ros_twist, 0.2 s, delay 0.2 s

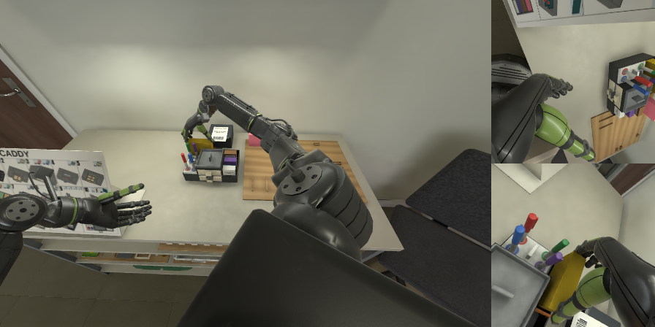R 554 -467 125, -6 -5 -100, 86 50 -8, 96, tips 15 -12 123, 21 100 125, 4 101 125, -12 91 121, -27 91 109. L 464 -145 182, -43 -88 -20, -28 -8 96, 96, tips 15 12 123, 21 -106 124, 4 -106 125, -13 -107 122, -28 -104 102. Base. Head -58 47. Camera 67 -71 621, 36 -58 -73, -85 -53 0

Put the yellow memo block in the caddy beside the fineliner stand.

right_twist: {linear: {x: 0.003, y: 0.002, z: -0.061}, angular: {x: -0.06, y: 0.10, z: 0.04}}
right_gripper: {position: 0.083}
right_thumb: {thumb_x: 0.000, thumb_y: 0.000, thumb_z: 0.000}
right_index: {index_x: 0.000, index_y: 0.000, index_z: 0.000}
right_middle: {middle_x: 0.000, middle_y: 0.000, middle_z: 0.000}
right_ring: {ring_x: 0.000, ring_y: 0.000, ring_z: 0.000}
right_little: {little_x: 0.000, little_y: 0.000, little_z: 0.000}
left_twist: {linear: {x: 0.000, y: 0.000, z: 0.000}, angular: {x: 0.00, y: 0.00, z: 0.00}}
left_gripper: {position: 0.096}
left_thumb: {thumb_x: 0.000, thumb_y: 0.000, thumb_z: 0.000}
left_index: {index_x: 0.000, index_y: 0.000, index_z: 0.000}
left_middle: {middle_x: 0.000, middle_y: 0.000, middle_z: 0.000}
left_ring: {ring_x: 0.000, ring_y: 0.000, ring_z: 0.000}
left_little: {little_x: 0.000, little_y: 0.000, little_z: 0.000}
cmd_vel: {linear: {x: 0.000, y: 0.000}, angular: {z: 0.00}}
head: {pan: 0.00, tilt: 0.00}
